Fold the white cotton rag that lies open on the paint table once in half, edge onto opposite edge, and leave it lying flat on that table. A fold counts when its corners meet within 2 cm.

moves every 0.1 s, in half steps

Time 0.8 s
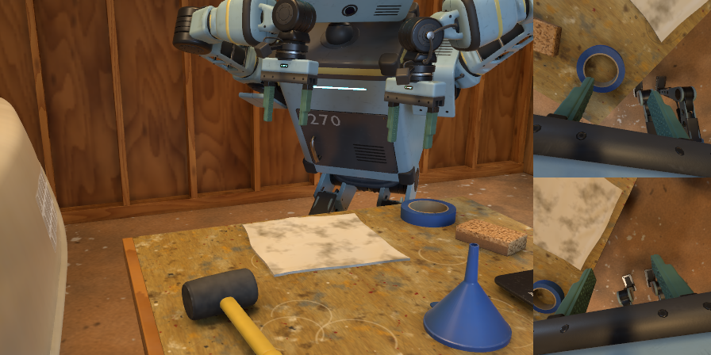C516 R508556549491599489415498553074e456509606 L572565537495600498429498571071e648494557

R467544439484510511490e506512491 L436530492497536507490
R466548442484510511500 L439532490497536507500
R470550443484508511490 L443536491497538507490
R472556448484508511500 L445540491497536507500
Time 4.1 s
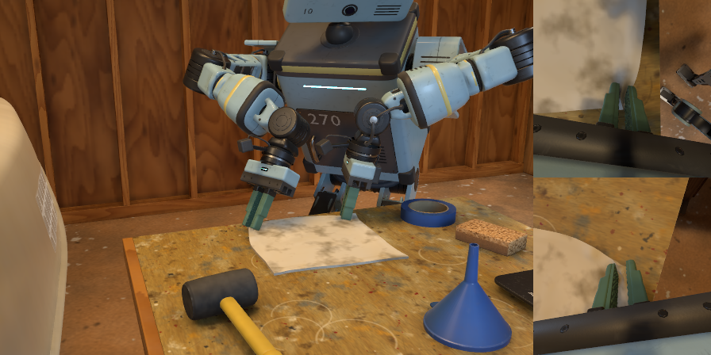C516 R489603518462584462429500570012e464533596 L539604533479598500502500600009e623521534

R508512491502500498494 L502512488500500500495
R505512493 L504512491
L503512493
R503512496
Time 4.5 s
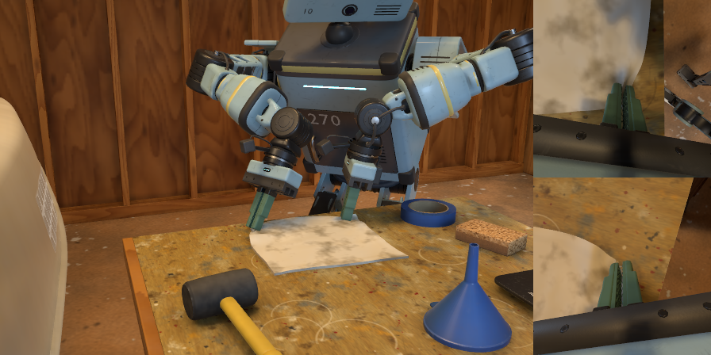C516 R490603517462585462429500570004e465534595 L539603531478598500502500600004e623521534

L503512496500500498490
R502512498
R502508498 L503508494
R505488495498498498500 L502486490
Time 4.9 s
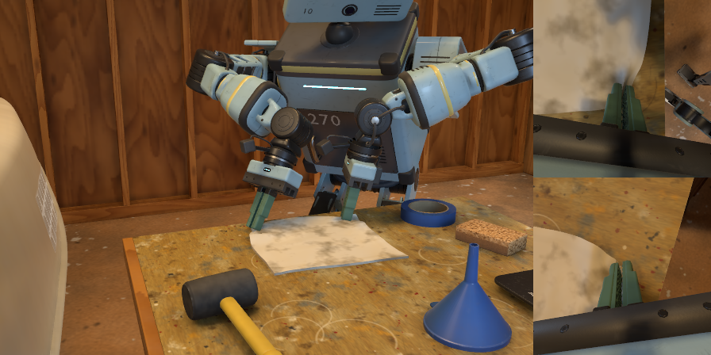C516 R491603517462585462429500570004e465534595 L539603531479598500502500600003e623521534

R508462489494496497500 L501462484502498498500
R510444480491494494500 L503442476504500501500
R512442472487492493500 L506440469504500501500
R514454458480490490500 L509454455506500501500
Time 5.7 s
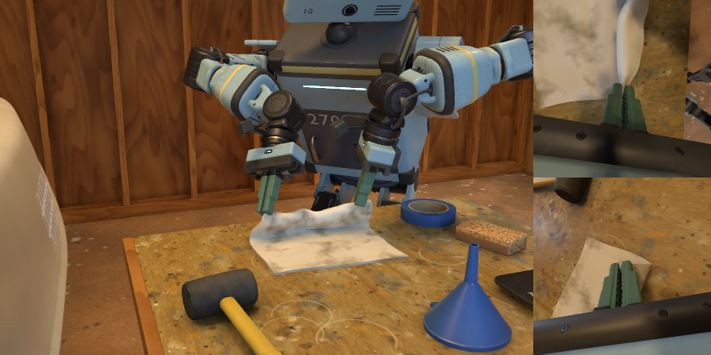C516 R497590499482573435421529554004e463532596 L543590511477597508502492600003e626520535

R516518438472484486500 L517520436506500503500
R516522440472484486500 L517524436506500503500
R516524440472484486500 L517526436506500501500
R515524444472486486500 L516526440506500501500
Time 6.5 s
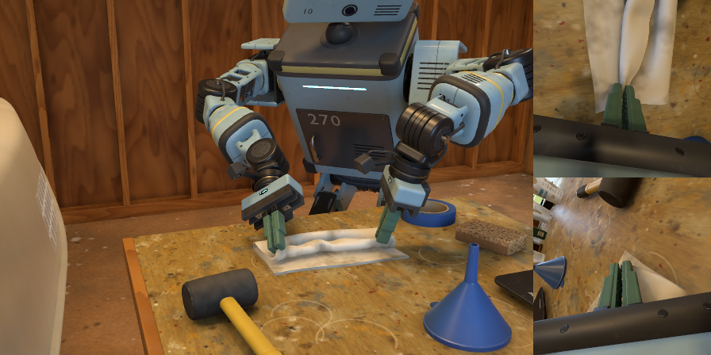C516 R501598478505549413421555526004e468551594 L550599489475595516502484599003e619531532

R501504496496498499500
hold
hold
R500500498500500500532 L498500500502500500532
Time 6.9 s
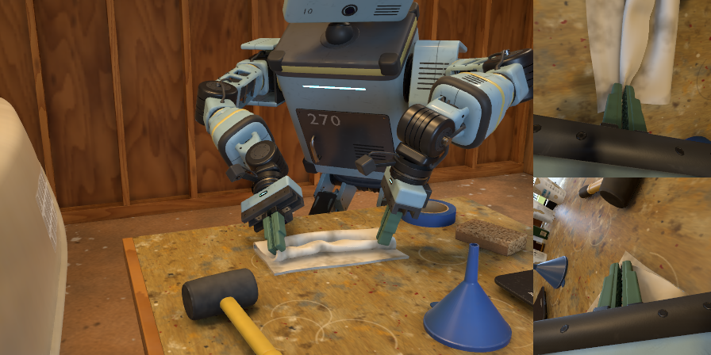C516 R501598477506548412421556525004e469552594 L550599488475596516502484599003e619531532

hold
R500500500 L500500500
hold
hold
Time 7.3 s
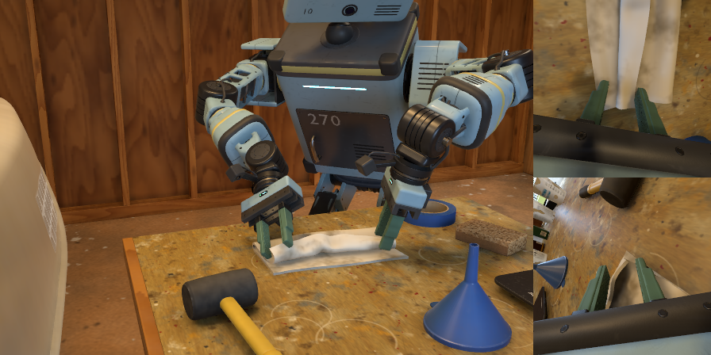C516 R501598477506548412421556525036e469552594 L550599488475595517502483599035e619531531

R500492500 L500490500
R500478500 L500476500
R498456502 L500456502
R497434506 L499436506
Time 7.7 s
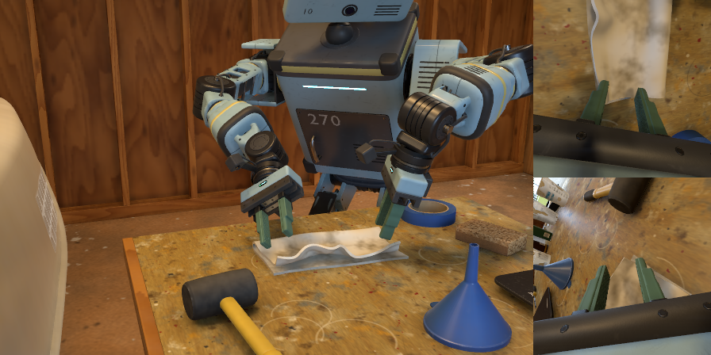C516 R501593477506548412421555525036e468549594 L550594489475595517502483599035e619529532

R497422514e474440509 L495422513
R496416522 L494418521
R493426525 L495428526
R493442523 L495442526
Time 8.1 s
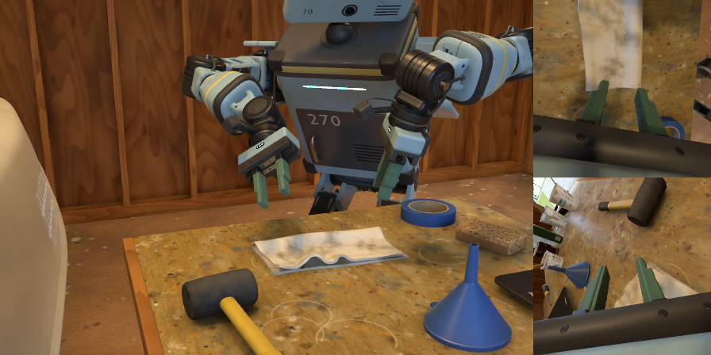C516 R500575482506548412421556525036e461537597 L549576493475595517502483599035e621521534

R495466515 L497466516
L499486506
hold
hold
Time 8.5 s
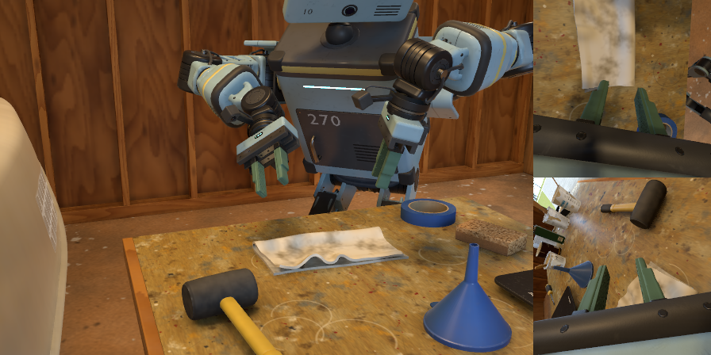C516 R500572483506548412421556525036e459534598 L548573495475595517502483599035e622518535

hold
hold
hold
hold
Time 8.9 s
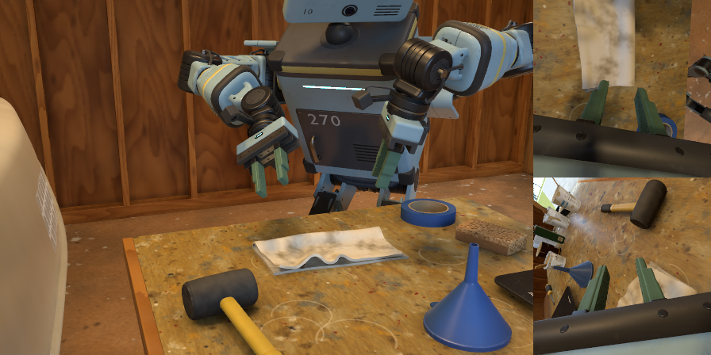C516 R500572483506548412421556525036e459534598 L548573494475595517502483599035e622518535

hold
hold
hold
hold
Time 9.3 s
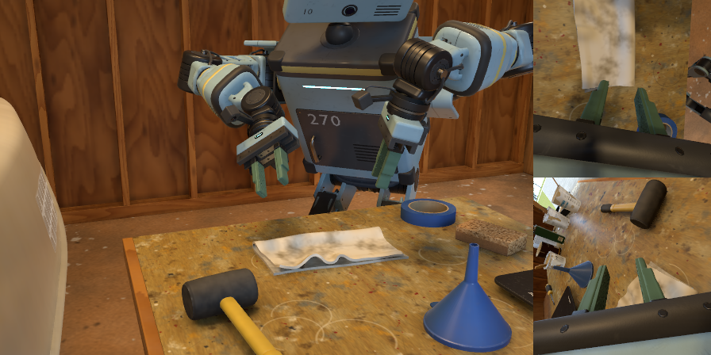C516 R500572483506548412421556525036e459534598 L548573495475595517502483599035e622518535

done
